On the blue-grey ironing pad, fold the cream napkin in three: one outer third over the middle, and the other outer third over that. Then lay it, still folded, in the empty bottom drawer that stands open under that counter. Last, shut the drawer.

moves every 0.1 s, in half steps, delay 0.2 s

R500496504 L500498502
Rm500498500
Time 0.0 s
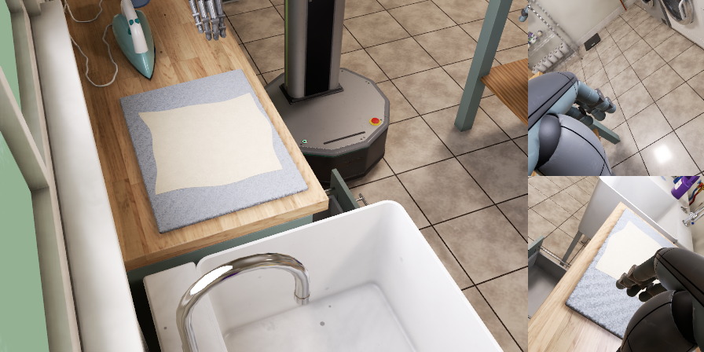C547 R458718600500600500534500406114t518487647i525624648m505625649r485625645l467623622e389621669 L676718578500600500466500594114t518513647i525376648m505376649r485375645l467377622e659706676

Ri497500500m500477498r500488501l500497501
Ri495500500m500448482r500451492l502474508
Ri494500499m502435454r502430465l507437495 L502498504
Rm503452449r503439437l509428462
Rm502479463r503471444l505453445
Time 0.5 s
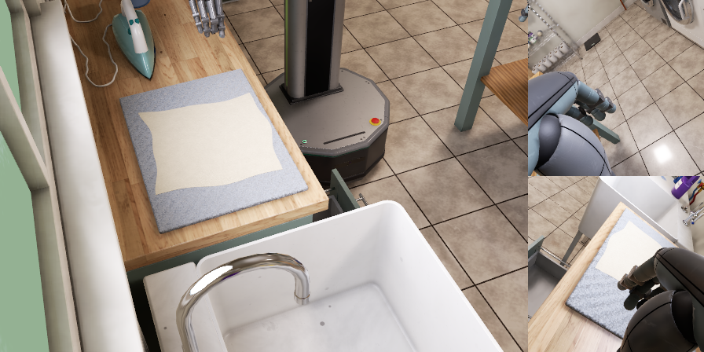C547 R458718600500600500534500406099t518487647i521623648m504586640r485593643l468607628e389621669 L676718578500600500466500594114t518513647i525376648m505376649r485375645l467377622e659706676

Ri499504499l502486455
Rm500498492l500502483
Ri499500500m500500494r500500497l501501493
R505498486496496502500t500503501i500494501
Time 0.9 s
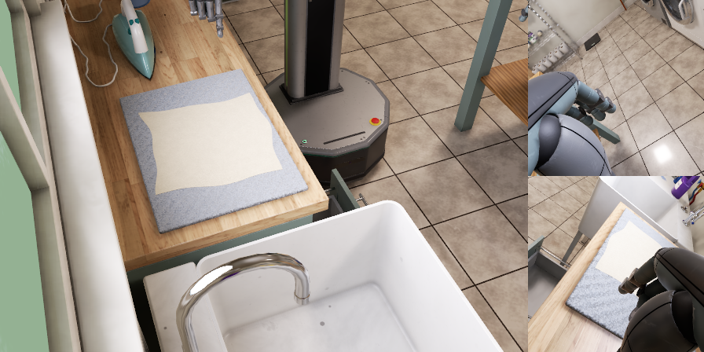C547 R458718600500600500534500406082t518487647i518621649m507552594r488548581l474546575e389620669 L676718578500600500466500594114t518513647i525376648m505376649r485375645l467377622e659706676

R517502461494490504500t500507501i500490501
R527504438490484505500t500510501i500490500
R538506419488478505500t500511500i500490499
R545508402486474507500t500511500i500490500
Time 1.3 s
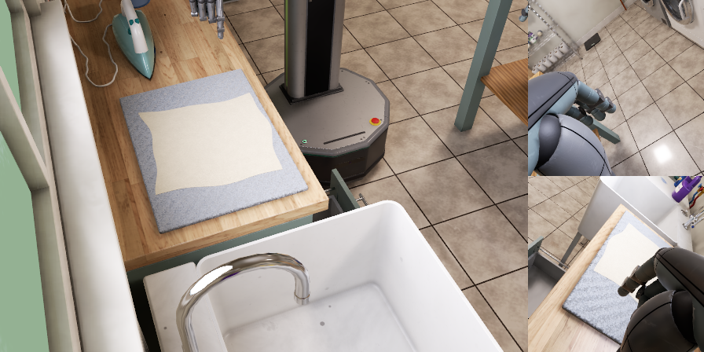C547 R459719597499600498537499407073t518492648i518614649m507552588r488548578l475547571e389625670 L676718578500600500466500594114t518513647i525376648m505376649r485375645l467377622e659706676

R552510390485472509500t500511500i500490500
R557512379485468509500t500511500i500489500
R559512373483466509500t500511500i500489500
R560512371483466509500t500511500i500489500
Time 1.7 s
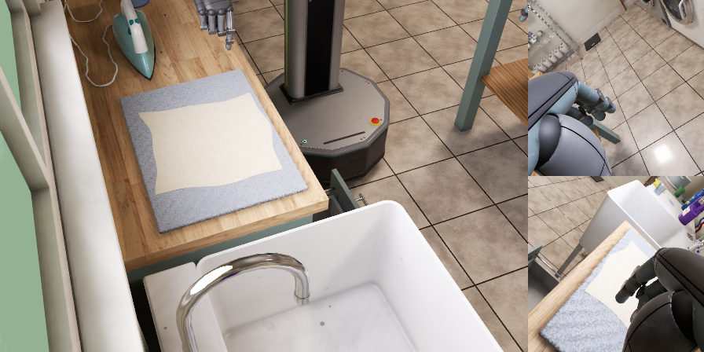C547 R465720581495600491549495413053t518506648i518602649m507552588r488548578l475547571e393652669 L676718578500600500466500594114t518513647i525376648m505376649r485375645l467377622e659706676

R558512369481466509500t500510500i500489500
R558512369481466509500t500510500i500489500
R558512369481466511500t500510500i500495500
R558510369481466511500t500509500i500496500
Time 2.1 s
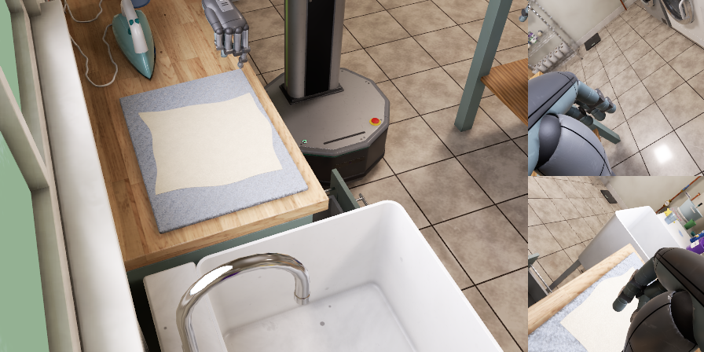C547 R474723560493598482564491424033t518519648i518588649m507552588r488548578l475547571e407676657 L676718578500600500466500594114t518513647i525376648m505376649r485375645l467377622e659706676

R556512369481466511500t500506499i500492499m500500499r500500499l500500499
R556512369481466509500t500499500i499500500m501500500r500501500l500499500
R553512374479466510500t500501500i499500500
R549510384479464512500t501508499i501494499m500501500l501500500
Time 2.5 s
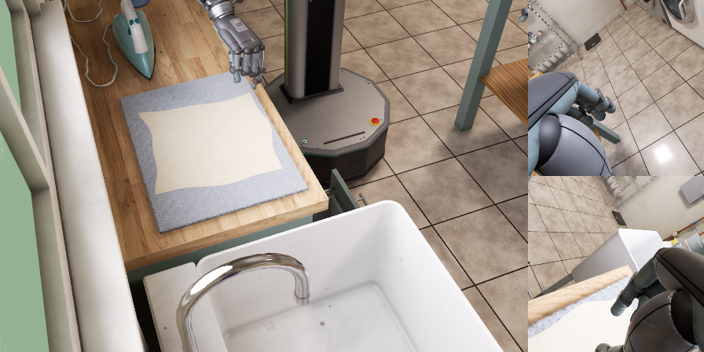C547 R482725538492596472578488438020t518529648i518580649m507552588r488548578l474547571e424689643 L676718578500600500466500594114t518513647i525376648m505376649r485375645l467377622e659706676

R544512392479464512500t500501500i500499500m499500501
R542518395479468512500t499500500i500501500
R542528395483472509500t499497501r500499500
R542542395484478507500
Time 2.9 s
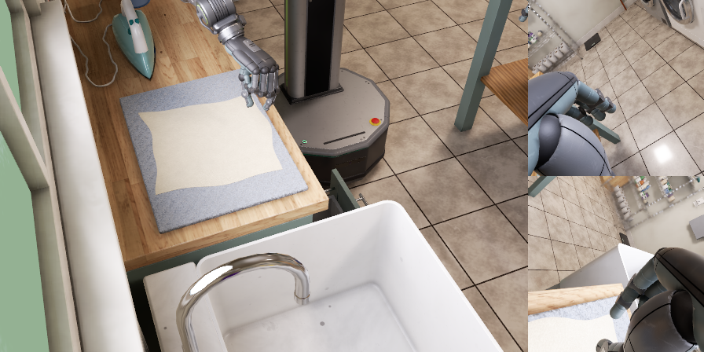C547 R490728519494592461589488456016t518531648i519579649m507552588r488548578l475547571e439693628 L676718578500600500466500594114t518513647i525376648m505376649r485375645l467377622e659706677

R538554397486480507500
R533562409486482507500
R527558428488482507500
R517540457
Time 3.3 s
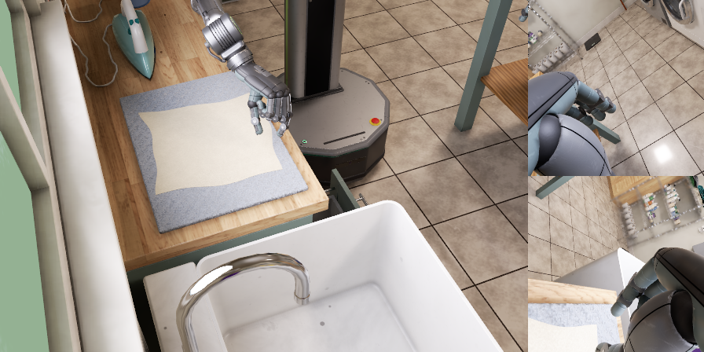C547 R497734501496588453594488469020t518529648i518582649m507552589r488548578l475547571e454692615 L676718578500600500466500594114t518513647i525376648m505376649r485375645l467377622e659706677

L500498504
hold
R498498502
hold
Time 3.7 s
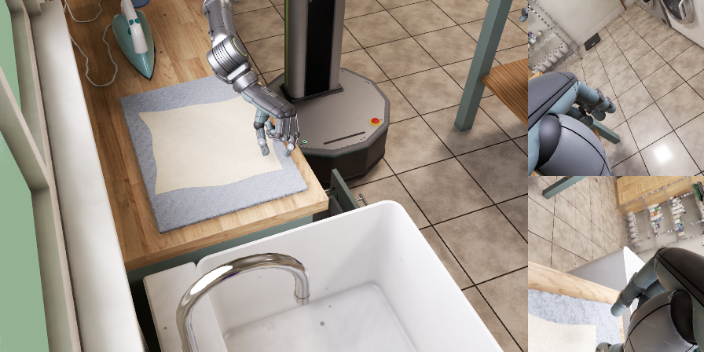C547 R500741494497586450596489476020t518529648i518582649m507552589r488547578l475547571e465688607 L676718578500600500466500594114t518513647i525376648m505376649r485375645l467377622e659706677

hold
hold
hold
R500494504
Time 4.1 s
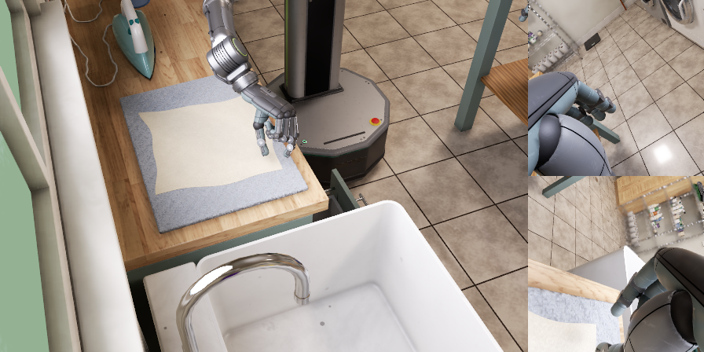C547 R500741494497586449596489476020t518529648i518582649m507552589r488547578l475547571e465688607 L676718578500600500466500594114t518513647i525376648m505376649r485375645l467377622e659706677

hold
R500494504
hold
hold
R502510504498500498500
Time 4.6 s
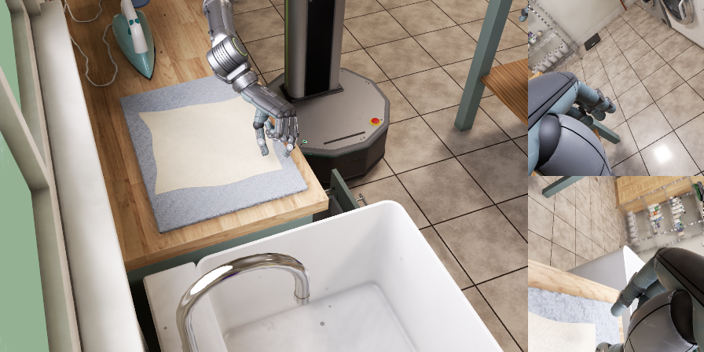C547 R500741494497586449596489476020t518529648i518582649m507552589r488547578l475547571e465688607 L676718578500600500466500594114t518513647i525376648m505376649r485375645l467377622e659706677

R504524504498500494500
R506532504497500492500
R504532502497500492500
R504520502
hold
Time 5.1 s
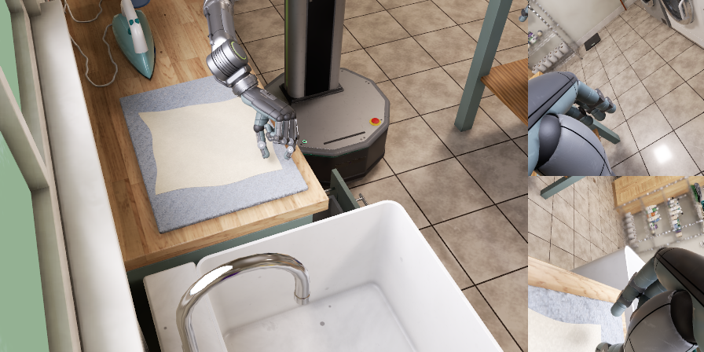C547 R500744494499586449596487476020t518529648i518582649m507552589r488547578l475547571e465689607 L676718578500600500466500594114t518513647i525376648m505376649r485375645l467377622e659706677

hold
hold
hold
R510498503
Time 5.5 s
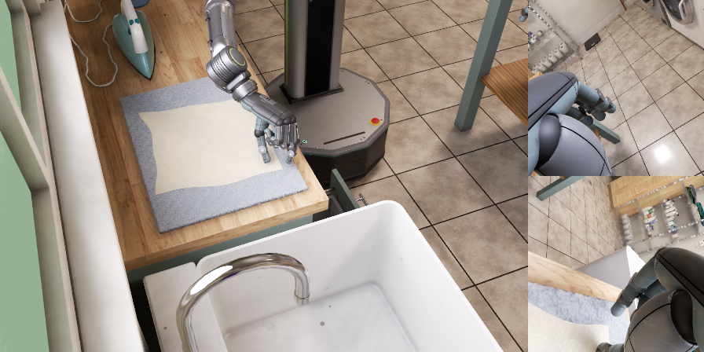C547 R501747493501585448596485476020t517529648i518582649m507552589r488547578l475547571e467689607 L676718578500600500466500594114t518513647i525376648m505376649r485375645l467377622e659706677

R520498504500498500500t502500499
R531498506
R539498507500496500500
R541498507t502500500
R541498509500496502500
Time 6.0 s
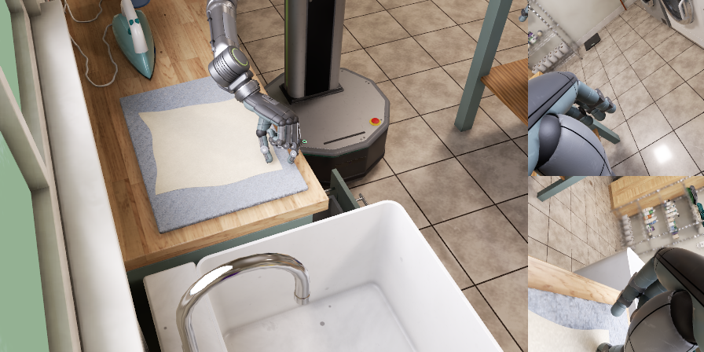C547 R503747494501586448596485477020t517529648i518582649m507552589r488547578l475547571e468690607 L676718578500600500466500594114t518513647i525376648m505376649r485375645l467377622e659706677

R539498507t503500500
R535498507500496502500
R525498506t503501500
R514498505t502501501
